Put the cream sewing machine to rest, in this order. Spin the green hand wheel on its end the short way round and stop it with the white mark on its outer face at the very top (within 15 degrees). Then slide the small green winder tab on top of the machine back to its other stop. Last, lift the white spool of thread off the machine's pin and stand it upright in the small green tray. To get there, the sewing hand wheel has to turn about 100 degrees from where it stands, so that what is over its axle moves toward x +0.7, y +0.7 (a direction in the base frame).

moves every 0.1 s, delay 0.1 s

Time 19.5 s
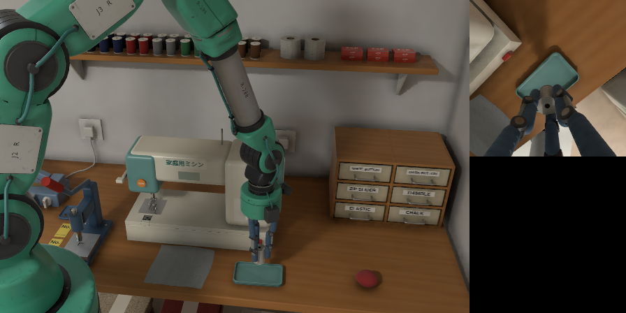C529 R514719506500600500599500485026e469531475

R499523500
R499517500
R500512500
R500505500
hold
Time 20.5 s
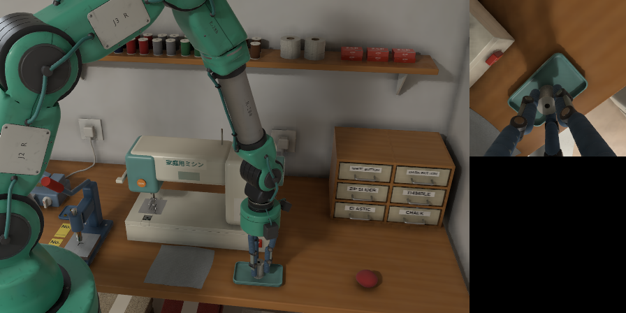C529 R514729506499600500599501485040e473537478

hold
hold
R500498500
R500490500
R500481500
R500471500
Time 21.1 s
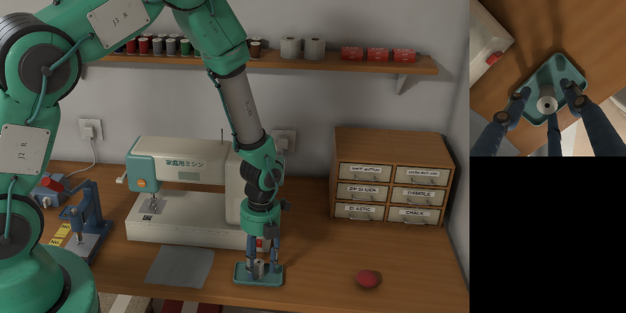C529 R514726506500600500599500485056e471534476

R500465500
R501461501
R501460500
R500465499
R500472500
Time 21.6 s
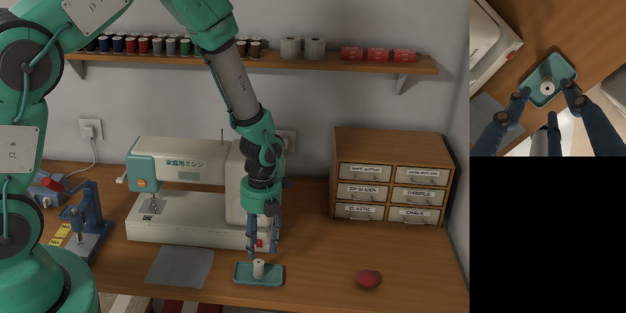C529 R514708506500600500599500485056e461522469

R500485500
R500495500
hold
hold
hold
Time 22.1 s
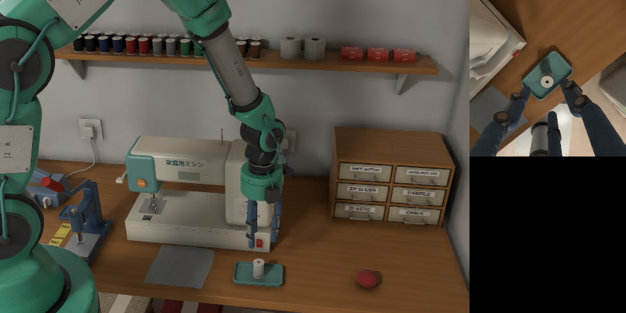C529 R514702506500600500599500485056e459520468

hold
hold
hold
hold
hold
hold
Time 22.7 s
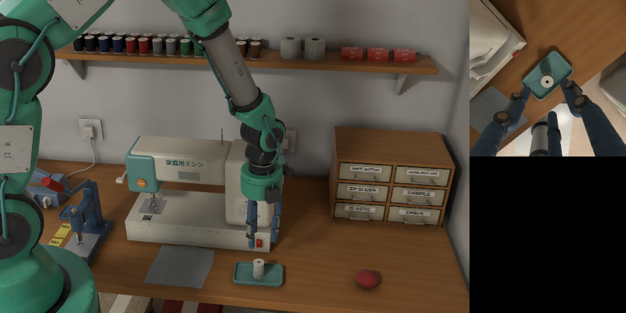C529 R514702506500600500599500485056e459520468

hold
hold
hold
hold
hold
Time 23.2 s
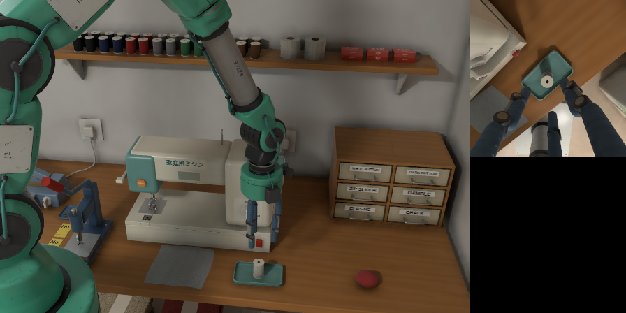C529 R514702506500600500599500485056e459520468

done
